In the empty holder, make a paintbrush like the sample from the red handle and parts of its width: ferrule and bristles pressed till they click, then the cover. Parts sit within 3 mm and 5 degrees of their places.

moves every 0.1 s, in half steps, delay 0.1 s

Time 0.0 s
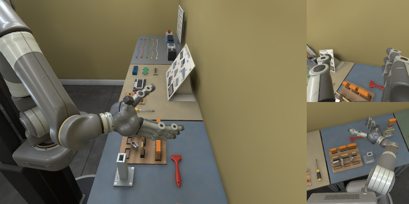C536 R506598368584514552543540419152t500408676i530590678m500590678r470590678e393519378

hold
Ri500503499r500503499
Ri500513494r500513494
Ri500520490r500520490
Ri500528483r500528483
Ri500522485r500522485
Ri500512491r500512491
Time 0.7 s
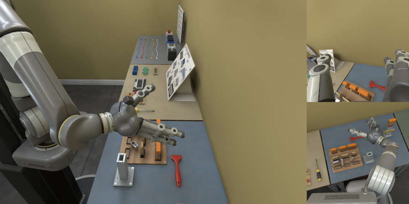C536 R506598368584514552543540419152t500407676i530615665m500590678r470615665e393519378

Ri500506495r500506495
Ri500503497r500503497
hold
R500496500i500502498r500502498
R500484500i500504496r500504496e500484500
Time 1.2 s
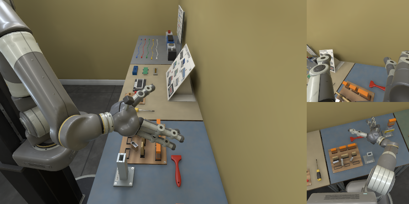C536 R506597368584514552543540419152t500407676i530622660m500590678r470622660e393519378

R500470500e502468499
R500458500i500504496r500504496e500460500
R500450500i500504496r500504496e493460504
R500450500e493460506
R500456500e499460502
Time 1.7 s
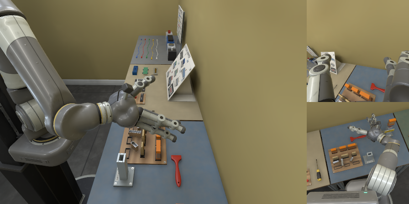C536 R506587368584514552543540419152t500407676i530622659m500590678r470622659e392511379

R500460500e501460498
R500462500e503458497
R500462500e501458498
R500460500e502460499
R500460500e502460499
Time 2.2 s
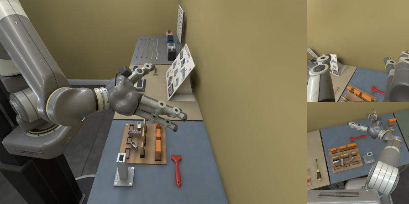C536 R506575368584514552543540419152t500407676i530622659m500590678r470622659e392498379

R499460498e502460499
R500466500e505460495
R500480500e510468491
hold
hold
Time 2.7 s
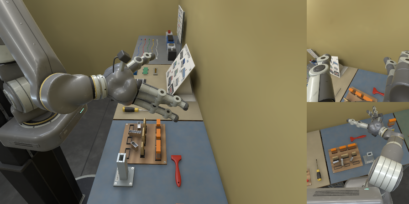C536 R506568368584514552543540419152t500407676i530622659m500590678r470622659e393489378

hold
hold
hold
R502516499497500505500t500507500i500503497m500494500r500503497
R504534499494500510500t500512500m500488500
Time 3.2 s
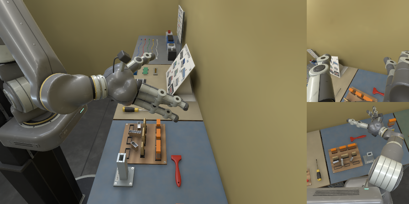C536 R506569368584515552543539419152t500409676i530622660m500589678r470622660e393489377

R503542497494500514500t500511500m500489500
R503546497494500516500t500509499m500490499
R503550497493498519500t500507499m500490499
R505556496489498522500t500507500m500489500
R505558496488500524500t500507500m500488500
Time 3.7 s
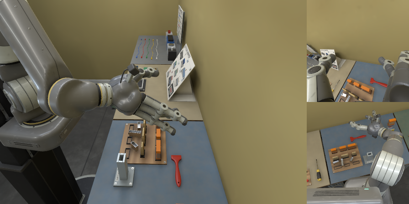C536 R507583367580532551537541417123t500424676i530621660m500570678r470621660e398489374

R506558498488500524500t500507500m500488500
R506558498487500526500t500507500m500488500
R505558496487500526500t500508499m500488500
R505556496487502526500t500508499m500488500
R506554498487502526500t500509499m500488495
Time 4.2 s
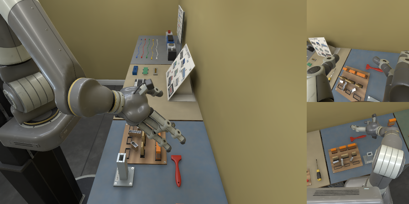C536 R508600367569555547528539412094t500435676i530621660m500552678r470621660e403490371

R506554498485502527500t500509500m500488490
R506556498485500527500t500510500m500493492
R506556498485500527500t500510500m500496493
R508554498485502529500t500510500
R506554498485502529500t500512492
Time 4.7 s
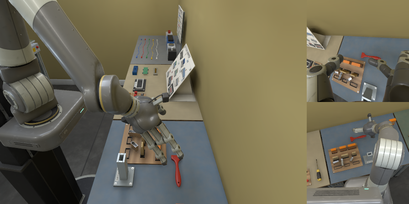C536 R509614366554575539518535408070t500446676i530621660m500539668r470621660e410491369

R506554498485502527500t500511490
R508556498484502525500t500506501i500502498m500492498r500502498
R508556500485502527500t500499501i500504497m500501500r500504497
R506556500485502527500t500502495m500501500
R506558498484502525500t500507496i500502498m500494499r500502498
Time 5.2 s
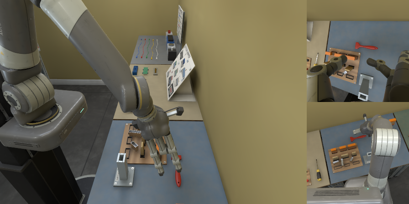C536 R511630365533590528509526404056t500456672i530622659m500536666r470622659e423495367

R506558498484502525500t500500496i500502498m500502500r500502498
R508558500484502525500t500499497
R508560500486502525500m500505501
R508560500486502525500
R508560500485502523500
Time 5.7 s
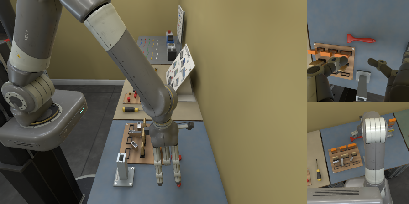C536 R512647365510598515502515401055t500460664i530625657m500538666r470625657e441503371

R510558499485502521500
R510556499486500518500
R510554499488500516500
R512548499489502513500
R513542501492500510500
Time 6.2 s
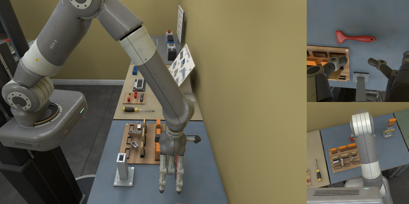C536 R515663364492600504499504400056t500459664i530625657m500539666r470625657e460516379

R513536501494500508500
R513532501
R513526501498500501500
R510522499
R506512500500500500500
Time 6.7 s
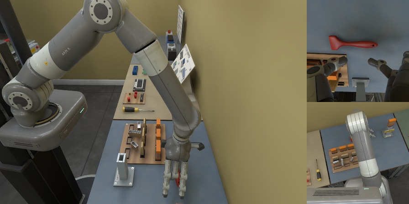C536 R519672364486599500499500400056t500459664i530625657m500539666r470625657e469526383

hold
hold
hold
hold
R502524499
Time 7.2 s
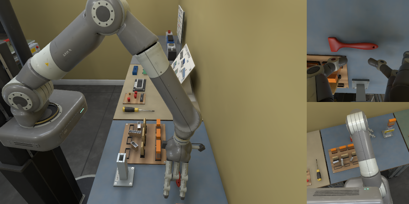C536 R519673364486599500499500400056t500459664i530625657m500539666r470625657e470527383

R506542500
R523538500
R541520499
R546502500
R544488501
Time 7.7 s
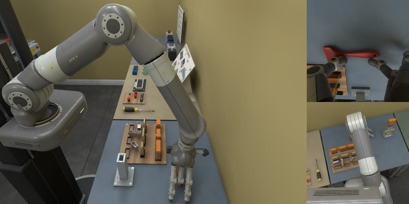C536 R526680364486599500499500400056t500459664i530625657m500539666r470625657e476535382

R529468500
R513454501501498498500
R505458509503486497500
R501470518503472497500
R502484524505458496500
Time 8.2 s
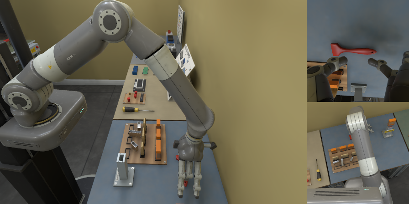C536 R530671365487599501506501400056t500459664i530625657m500539666r470625657e473532382

R505494526505446496500
R504498524507442496500
R504498522507442496500
R503500520505442495500
R502500522505442495500
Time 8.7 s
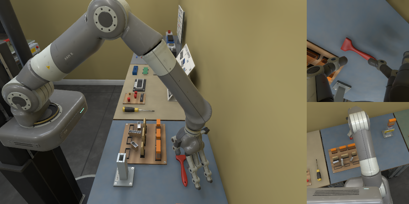C536 R532669371491600500556505417056t500459664i530625657m500539666r470625657e471528380

R502500522505444495500
R505500519505444495500
R503502520503442495500
R504502522503442495500
R503504526503444495500
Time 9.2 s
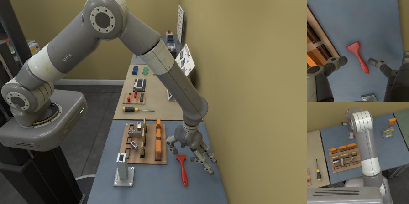C536 R533670378497600500594503465056t500459664i530625657m500539666r470625657e470527376

R504506524500446494500
R503516520501458496500
R503522518499472498500
R501516510
R501504504
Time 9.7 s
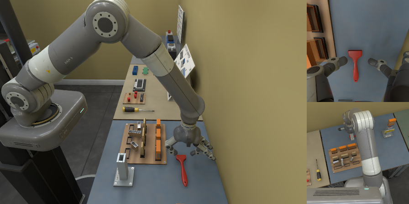C536 R534674383500600500600500499056t500459664i530625657m500539666r470625657e471529375

R500498500502500499500
hold
hold
R492520502498496501500
R485538506498492501500
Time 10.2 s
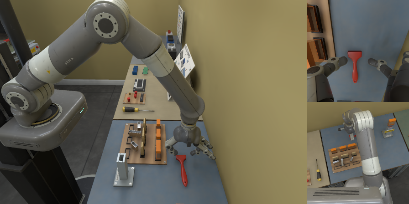C536 R534675383500600500600500500056t500459664i530625657m500539666r470625657e472529375

R489542505500494500500
R496530501
R498516499
R500504500
hold
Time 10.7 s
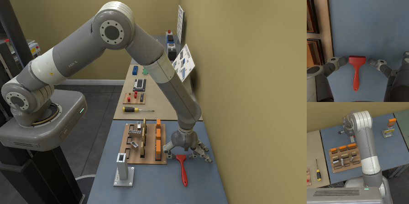C536 R532681384500600500600500503056t500459664i530625657m500539666r470625657e474533376

hold
R500502500t500505495m500495494
R500500500t500506494
Rm500496495
Rt500502497m500496498
Rm500495499
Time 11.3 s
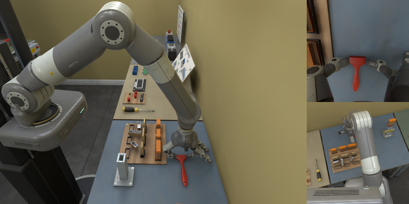C536 R532681384500600500600500503045t500465658i530625657m500533660r470625657e474533376

Rt500501500m500495500
Rt500502501m500495500
Rm500495500
Rt500499501i500498501m500498499r500498501
R500498500t500501500i500493506m500497498r500493506
R499482498i500493506r500493506
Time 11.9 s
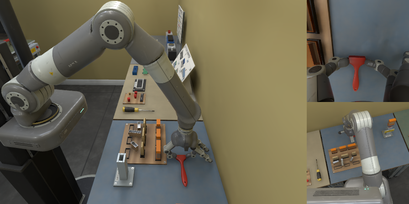C536 R532681384500600500600500503040t500465658i530623658m500528660r470623658e474533376

R501464496t500504499i500493506m500495499r500493506e485478490
R500452492i500492506r500492506e480470487
R499450490i500492506r500492506e476470490
R503452487i500493505r500493505e476472490
R501458487i500494504r500494504
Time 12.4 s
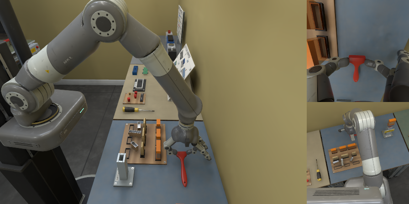C536 R532672383500600500600500503039t500465658i530613666m500528660r470613666e469526374

R500474492
hold
hold
Ri500498501r500498501
R498494501t500504498m500494498
